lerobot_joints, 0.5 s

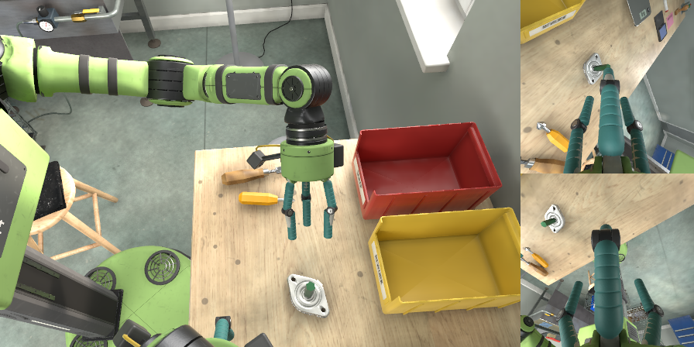R joints 98 52 -71 99 100 -114 50, 457 -257 265, 0 0 -100, 0 -100 0, 102. L joints 65 11 -40 65 82 -87 37, 581 -30 161, -1 -70 -71, -3 -71 70, 53. Torso joints 780. Camera 513 -251 743, -1 49 -87, 100 -6 -5
{"right_j1.pos": 97.9, "right_j2.pos": 51.8, "right_j3.pos": -70.8, "right_j4.pos": 99.3, "right_j5.pos": 99.7, "right_j6.pos": -114.1, "right_j7.pos": 50.5, "right_grip.pos": 100, "left_j1.pos": 64.8, "left_j2.pos": 11.1, "left_j3.pos": -39.8, "left_j4.pos": 64.8, "left_j5.pos": 81.6, "left_j6.pos": -87.4, "left_j7.pos": 37.2, "left_grip.pos": 52, "t1.pos": 779.7}

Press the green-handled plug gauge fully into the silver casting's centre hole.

{"right_j1.pos": 98.0, "right_j2.pos": 51.8, "right_j3.pos": -70.8, "right_j4.pos": 99.3, "right_j5.pos": 99.7, "right_j6.pos": -114.1, "right_j7.pos": 50.5, "right_grip.pos": 100, "left_j1.pos": 65.3, "left_j2.pos": 11.3, "left_j3.pos": -39.6, "left_j4.pos": 64.8, "left_j5.pos": 82.1, "left_j6.pos": -88.1, "left_j7.pos": 37.3, "left_grip.pos": 52, "t1.pos": 779.7}
